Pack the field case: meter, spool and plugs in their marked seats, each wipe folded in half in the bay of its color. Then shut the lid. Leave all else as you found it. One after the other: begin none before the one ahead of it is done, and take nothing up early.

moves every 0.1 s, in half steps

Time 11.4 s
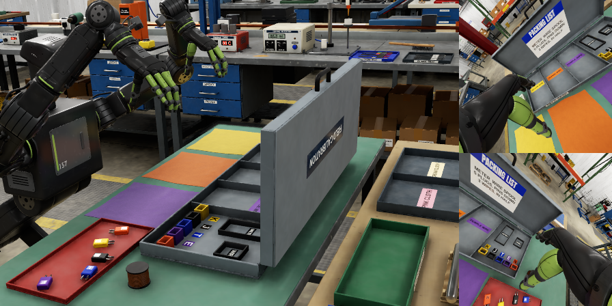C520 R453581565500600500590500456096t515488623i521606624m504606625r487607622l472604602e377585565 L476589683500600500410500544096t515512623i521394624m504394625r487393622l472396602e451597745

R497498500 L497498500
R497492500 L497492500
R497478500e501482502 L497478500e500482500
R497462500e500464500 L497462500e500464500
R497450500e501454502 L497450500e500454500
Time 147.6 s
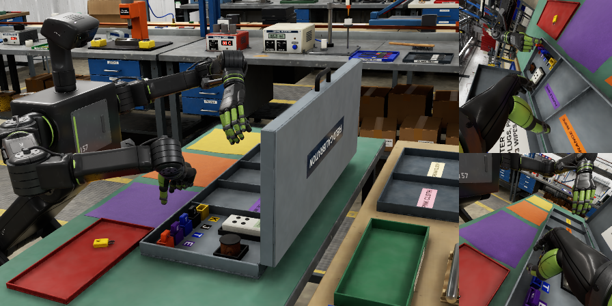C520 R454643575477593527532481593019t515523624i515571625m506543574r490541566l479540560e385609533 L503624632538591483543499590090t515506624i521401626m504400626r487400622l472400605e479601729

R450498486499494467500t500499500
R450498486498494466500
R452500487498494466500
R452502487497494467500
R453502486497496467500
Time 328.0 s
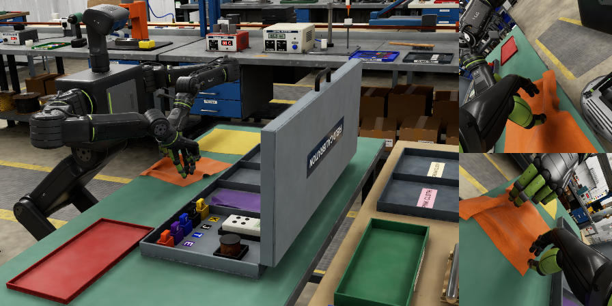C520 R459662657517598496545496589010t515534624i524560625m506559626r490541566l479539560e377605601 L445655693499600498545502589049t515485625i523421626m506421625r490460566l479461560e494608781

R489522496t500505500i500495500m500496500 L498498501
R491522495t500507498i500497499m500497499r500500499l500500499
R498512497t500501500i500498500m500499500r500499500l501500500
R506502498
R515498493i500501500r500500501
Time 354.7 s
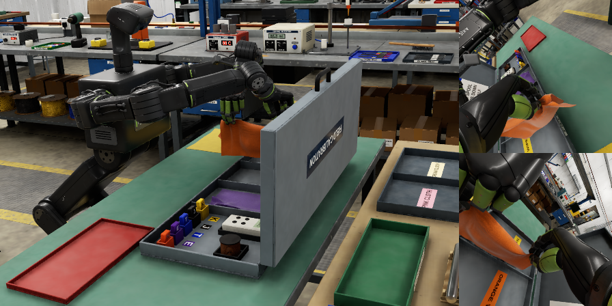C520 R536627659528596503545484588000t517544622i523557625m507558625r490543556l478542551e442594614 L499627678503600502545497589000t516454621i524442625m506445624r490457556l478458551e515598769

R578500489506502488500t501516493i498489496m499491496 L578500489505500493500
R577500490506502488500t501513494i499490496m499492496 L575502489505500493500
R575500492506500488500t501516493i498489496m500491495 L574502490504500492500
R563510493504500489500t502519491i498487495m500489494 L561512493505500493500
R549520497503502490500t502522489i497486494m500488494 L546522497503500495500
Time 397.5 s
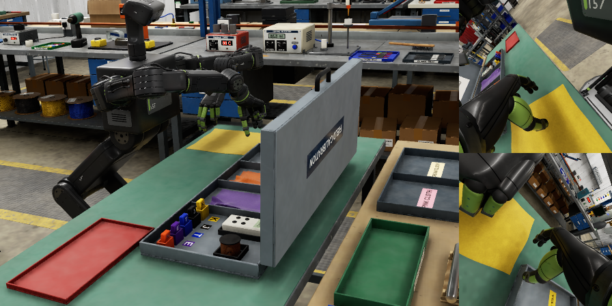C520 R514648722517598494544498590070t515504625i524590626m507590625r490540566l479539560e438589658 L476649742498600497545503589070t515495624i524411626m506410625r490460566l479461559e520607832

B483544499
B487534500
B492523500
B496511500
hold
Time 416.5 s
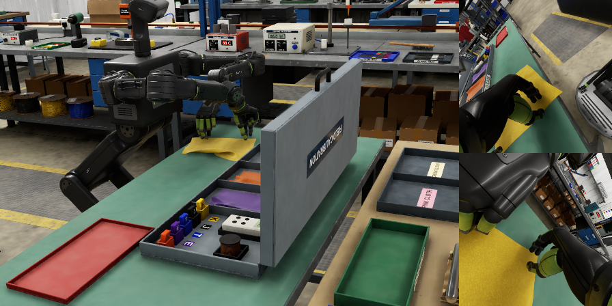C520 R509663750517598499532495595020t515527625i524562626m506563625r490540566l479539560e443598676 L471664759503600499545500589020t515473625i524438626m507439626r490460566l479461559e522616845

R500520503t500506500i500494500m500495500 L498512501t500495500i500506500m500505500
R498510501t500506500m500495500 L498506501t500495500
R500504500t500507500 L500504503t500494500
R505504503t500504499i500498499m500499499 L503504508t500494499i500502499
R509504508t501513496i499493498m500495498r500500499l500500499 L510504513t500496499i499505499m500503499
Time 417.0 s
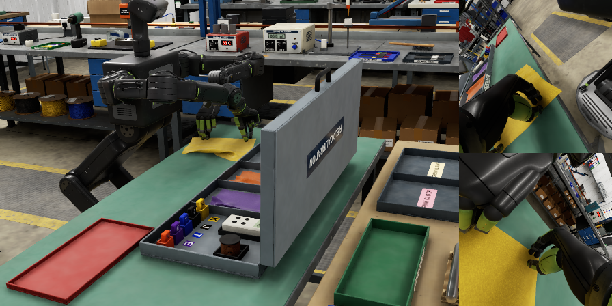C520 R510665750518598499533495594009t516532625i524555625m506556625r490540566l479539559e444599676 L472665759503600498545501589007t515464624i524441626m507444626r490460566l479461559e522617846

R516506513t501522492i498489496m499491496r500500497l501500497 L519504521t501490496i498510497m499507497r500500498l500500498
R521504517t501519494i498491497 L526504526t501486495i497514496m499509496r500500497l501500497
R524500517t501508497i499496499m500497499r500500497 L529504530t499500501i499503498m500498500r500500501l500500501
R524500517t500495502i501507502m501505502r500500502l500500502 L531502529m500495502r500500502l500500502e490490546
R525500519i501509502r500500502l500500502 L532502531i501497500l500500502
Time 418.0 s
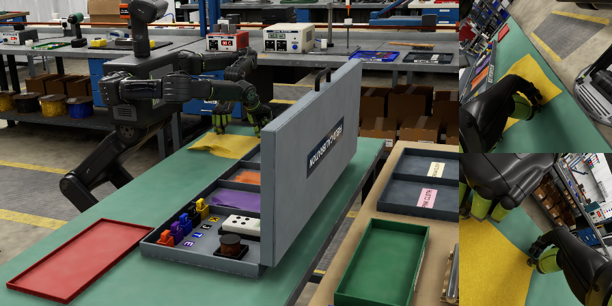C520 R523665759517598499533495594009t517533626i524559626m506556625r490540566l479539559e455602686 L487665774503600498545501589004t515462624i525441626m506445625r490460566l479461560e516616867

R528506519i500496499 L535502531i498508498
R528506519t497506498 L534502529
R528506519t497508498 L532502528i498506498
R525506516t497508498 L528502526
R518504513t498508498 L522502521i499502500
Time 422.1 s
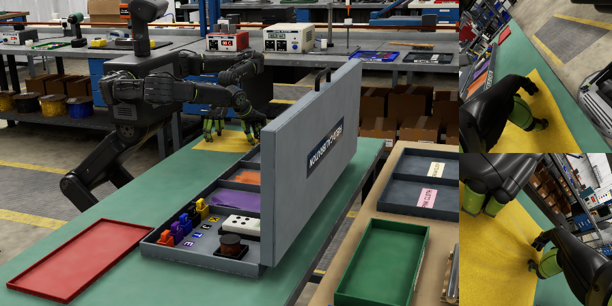C520 R516666738517598495545497589029t516531622i523575625m506574623r490540563l479539556e442599674 L479666758499600498545502589064t515495624i523416625m506416625r490460565l479461558e522616848

Rt500498501m500496501r500500497l501501498 Lt501487500i500504500m500505500r500500501l500500501
Rt499495502i500495500m500498501r500500497l500500498 Lt500497500i500501500m500500501r500500502
Rt499495502i500497500m500500501r500500499 Lt501488500i500505500m500504500r500500499l500500499
Rt499491502i500501500m500504501r500500502l500499502 Lt502476498i500510499m500508498r500500497l501500498
Rt499487502i500505501m500508501r500501505l500499504 Lt502465494i499515497m500514496l501500497
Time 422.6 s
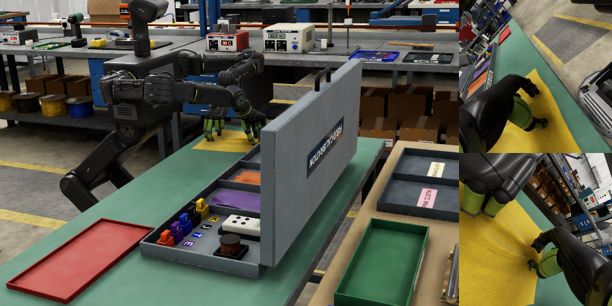C520 R516666738517598496545496589026t515529623i523571625m506569624r490540560l479540554e442599674 L479666758499600498545502589054t515494624i523425625m506424625r490460564l479461558e522616848

Rt500487501i500507501m500508501 Lt503464494i499513497m500512496r500500497
Rt500486501i501507500r500501503 Lt502476495i499509498m500510498r500500497l501500497
Rt500487501i501507500r500500502l500500502 Lt500497500i500505500m500505501
Rt500488501i501506500m500501500 Lt499506503i500502501m500503502r500500497l500499498
Rt501488501i500501500r500500502l500500502 Lt499508503i501502501r500499497l500500498
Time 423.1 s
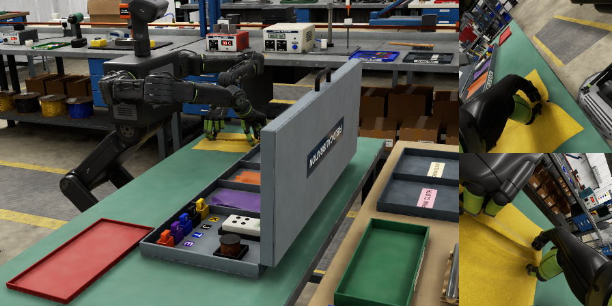C520 R516666738517598495545497589043t514520624i524579625m506577625r490541565l479539558e442599674 L479666757499600496545504589010t516463621i523437624m506438623r490460560l479461554e521616849

Rt501488501i500499500 Lm500500502l500499498
Rt501500501i500495500m500496500 Lt500505502i501501501m500499501r500500499l500500499
R498506497500500500500t501502500i500495500 Lt499508502i500496501m500495501r500500502l500500502
Rt501500500i500499500m500499500 Lt499512502i500491501m500490501r500501504l500501505
Rt501509499i499497500m500497499r500500499l500500499 Lt499513502i500489501m500490501r500500507
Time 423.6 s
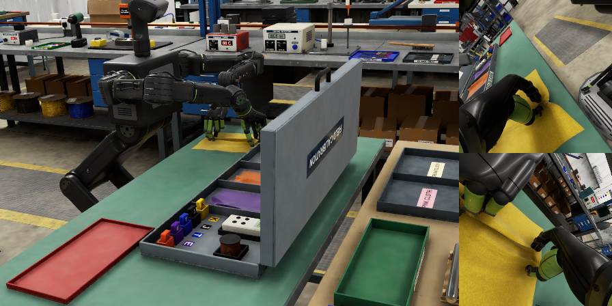C520 R516666738517598495545497589041t515519624i524575625m506574625r490541566l479539560e442599674 L479666757499600496545504589016t516467622i523437625m506435624r490460559l479461554e521616849

R497506500t502516497i499493499m500493498r500500497l500500497 Lt499514502i501490501
Rt502519497i499492499m500492498l501500497 Lt500514502i501492500l500500502
Rt502516497r500500497 Lt500515502r500500502l500500502
Rt501505499i500497500m500497500r499500497l501501498 Lt500515502i500497500
Rt499498501l500500498 Lt499516502i500502500
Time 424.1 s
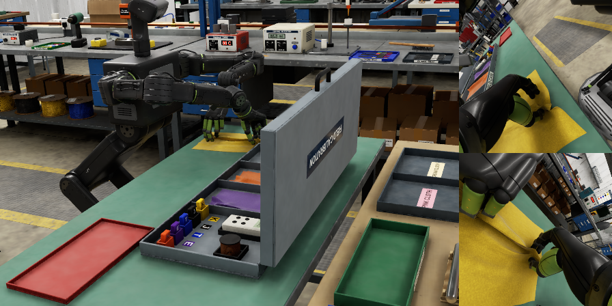C520 R516666738517598495545496589016t516536621i523568624m506566623r490541562l479539556e442599674 L478666757499600496545504589034t515474623i524424625m506427625r490460566l479461559e521616849

Rt499495502m500500501r500500497l500500498 Lt499516502
Rt499495502l500500498 Lt499506502i500505500m500504500
Rt500496501i501500500m500501501r500501500l501500500 Lt500501501i500505500
Rt499493502i501501501m500502501r500500503l500500502 Lt500502500i500502500m500501500
Rt499492502m500502501r500499504l500499505 Lt500496499i499502500m500502499r500500499
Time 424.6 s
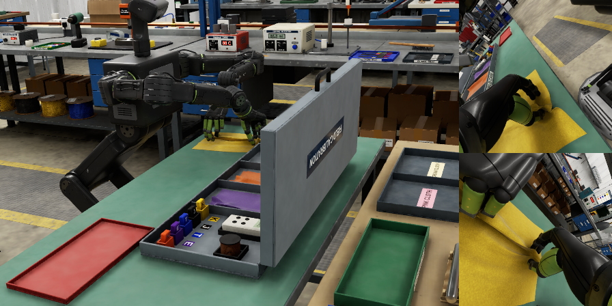C520 R516666738517598495545496589019t516533623i523567625m506567625r490541560l479540554e442599674 L479666757499600497545504589030t515474624i524429625m506430625r490460566l479461559e522616849

Rt499496502i500498501m500498501r500499505l500500505 Lt501490498i499505499m500506498r500500497l500499498
Rt500501500i500500499m500498499l500500503 Lt502481495i499510498m500510497l501500497
Rt500509498i500496499m500493498r500501499l500501499 Lt503474491i499513497m499512496r500500497l501499497
Rt501515496i499493498m499492497r500500497 Lt502477492i499511497m499510497r500500497l501499498
Rt501512496i499494499m500494498l501500497 Lt500488496r500500497l500500498
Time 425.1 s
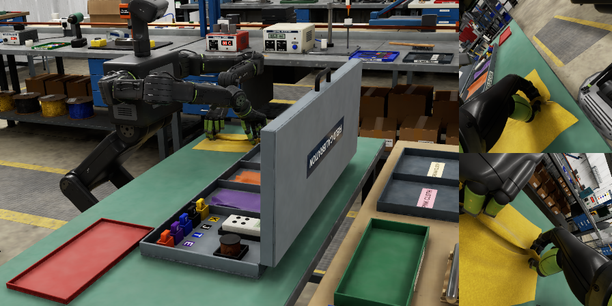C520 R516666738517598495545496589010t516538622i523565624m506561624r490540564l479540558e442599674 L479666757499600497545504589000t518454618i523439623m506440622r490460562l479460556e521616849

Rt501505498i499495499m500498499r500500497l501501498 Lt499496499i499505499m500505499r500500497l500500498
Rt500498501i500497500m500500501r500500497l501501498 Lt499500501i500503500m500503500r500500497l500500498
Rt500503500i500495499m500498500l500500498 Lt500494498i499507498m500506498l500499498
Rt501512496i499490498m499493498r500500497l500500498 Lt500493498i499508498m500507498r500499498l500499498
Rt501513495m500493497l500500498 Lt499494498r500499498l500499498
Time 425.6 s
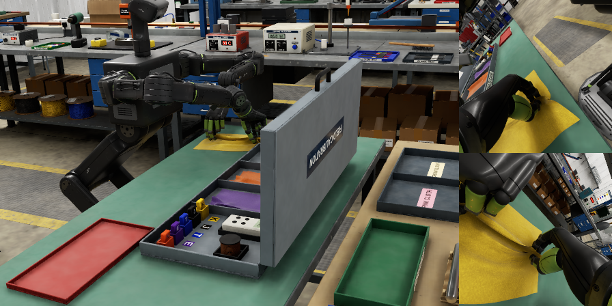C520 R516666738517598496545496589001t516544621i523562624m506558623r490540560l479540554e442599674 L479666757499600496545504589000t518454619i523439624m505442623r490460559l479459553e521616849

Rt501509496m500494498r500501498l500500498 Lt499495499i500507498m500505499
Rt501506498i500493498m500495499r500501498l500501498 Lt499497499i500506498r499499499l500499499
R498504497t500504499i500495499m500496499 Lt499498500m500504499r499499499
Rt500502500m500497500r499501499 Lt498500501i499504499m500503500
Rt500500501i500497500m500498500r499501499l500501499 Lt498501501r500499499
Rt499498501m500499500r499502499 Lt498502501i500503499r500498499
Rt499497501i500498500r500501501l500500501 Lt498503501m501502499
Rr500500502l501499502 Lt498504502i500502500m501501500r500499500
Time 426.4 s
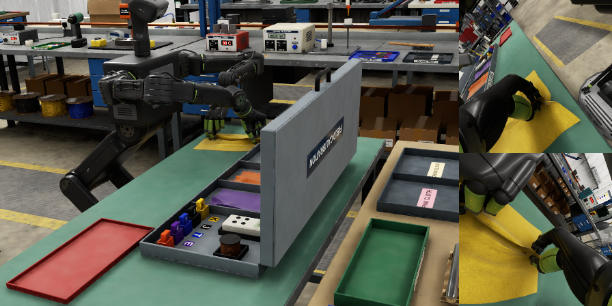C520 R516666738517598496545496589003t516541623i524561625m507557624r490542557l478542552e442599674 L479666757499600496545504589000t517456621i524440624m506442624r490457556l478458551e521616849

Rt499497501r500499503l501498503 Lt498504502i500501500r500500501
Ri500499500m500501501r500499504l501498503 Lt498504502l500501501
Rt500498501l500499503 Lt498505502r500501502
Rr500499503 Lm500501500r500501503l501501502
Rr500499502l500500502 Lt499505501r500501503l501501503
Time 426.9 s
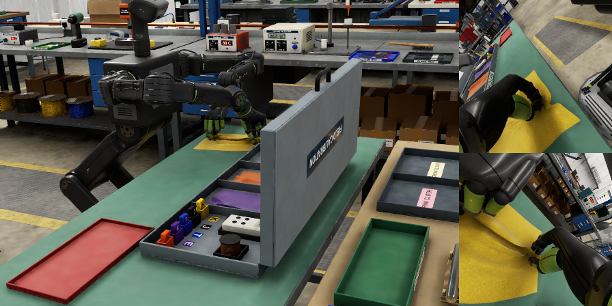C520 R516666738517598496545496589007t515538624i524561625m507558625r490541562l479540556e442599674 L479666757499600496545504589004t517459622i524441625m506440625r490458559l478459553e521616849

Rr500500502 Lt499505501i500499500r500501503l501501503
Rr500500502l500500502 Lr500501503l500501503
Lm500501500r500501503
Rt500499500 Lt499502501
Rt500503499i500497499m500498499 L496500501499500498500t499498500i500502500m500503499r500500499
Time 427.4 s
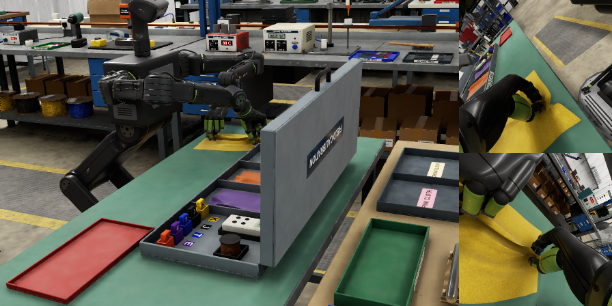C520 R516666738517598496545496589007t515538624i524561625m507558625r490540564l478540558e442599674 L479666757499600496545504589006t516461623i523440625m506440625r490459563l478460556e521616849

R497504500t500507498i499495499m499496499r500500499l501500499 L492496499495498497500r500499498l500499498
Rt501514495i499492498m499493497r500500497l500500498 L489492496493494498500r500500498
R497502500t503522491i498487496m499490495 L492490493498490497500t500501500i500499500m500501499r500500501l501500501
Rt503524488i498486494m499488493r500500497l500500498 L494490492503486498500t500510501i500494500m500493500l501502503
Rt504524488r500500497l501501498 L496492488506480498500t500512501i500492501m500491501r500499503
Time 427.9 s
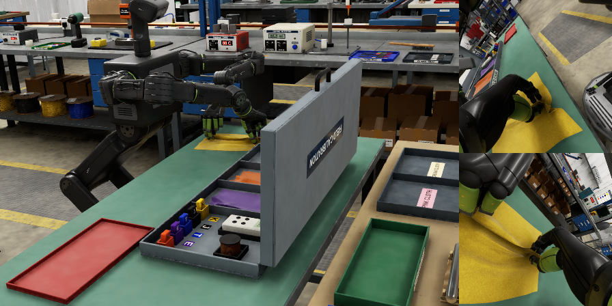C520 R516666738517598496545496589000t515542623i523558625m505557625r490540561l478540556e442599674 L477664756502600495537504593013t515466624i524438625m507438624r490459563l479461557e522616848

Rt504524488i498487495l501501498 L497494487506478498500t500513501i500490501m500489501r500500502l500501502
Rr500501497l501501498 L497496487506480498500t500509501r500500502
Rl500500498 L497498490505484496500i500495500m500495500l500500501
Rr500501498l500500498 L498498494503492498500t500503500m500498500r500500502
Rr500501498l500500498 L499498498504498499500r500501501l500499501
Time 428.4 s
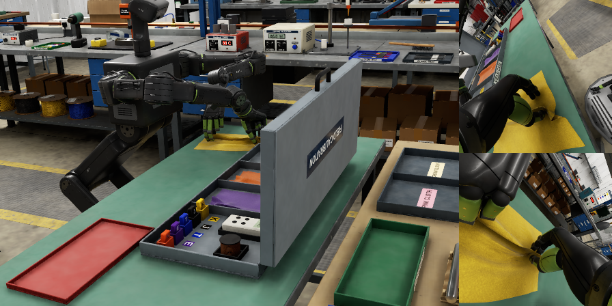C520 R516666738517598495545496589000t515543623i524558625m505557625r490541557l479541552e442599674 L477664753504600499524500597034t515477625i524429625m507429625r490459565l479462559e523615841

Rl500501498 Lr500501501
Rr500501499
hold
hold
Rr499501499 L496500495497498500500t500504500i500497500m500496500
L497502492496496501500e499500496
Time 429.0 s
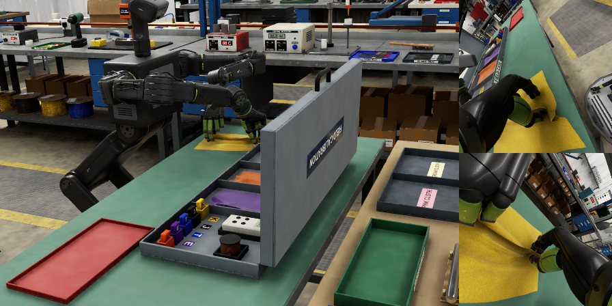C520 R516666738517598495545496589000t515543623i524558625m505557625r490543556l478542551e442599674 L477664753504600499523500597037t515479624i524427626m507427625r490460566l479461560e523615840

L496506495i500497500
L499508498
L497508500
L497506500
hold
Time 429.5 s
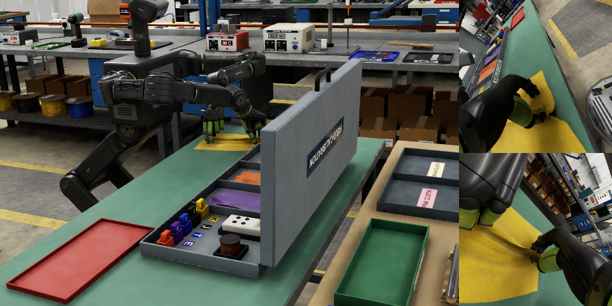C520 R516666738517598495545496589000t515543623i524558625m505557625r490543556l478542551e442599674 L477666752503600498522501597041t515482624i523426625m507425625r490460566l479461560e523615840

Lt500498500i500501500
L498502504502502499500t501494500i500502500m500502500r500500499l500500499
L499502506t501488498i500505499m500505499r500500497l500500498
L499504508500504500500t502479495i499510498m499510497l500500497
Rm501487494 L499504511501506502500t503472491i499517497m499514496r500500497
L499502511503506500500t502477492i499515497m499512496r500500497l501499498
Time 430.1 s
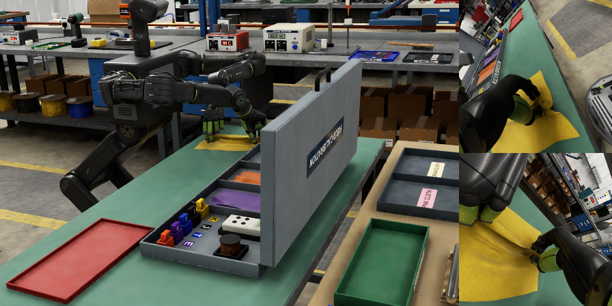C520 R516666738517598496545496589000t515543623i524558625m505557625r490543556l478542551e442599674 L477666753503600498525501597013t516462620i523433624m506435623r490460563l479461557e523615842

L499500511502504499500t501485495i499513497m500509498r500500497l501499498
Rt503524488i497486495 L500500510502506499500t501491498i499509498m500507499r500500497l501499498
L500500510502506499500t501491497i499509498m500508498r500500497l500500498
L500500510503506500500t501490496i499511497m500509497l500500498
Rt503525488m497486493 L502502512503506500500t501488495i499512496m500511496r500499498l500500498
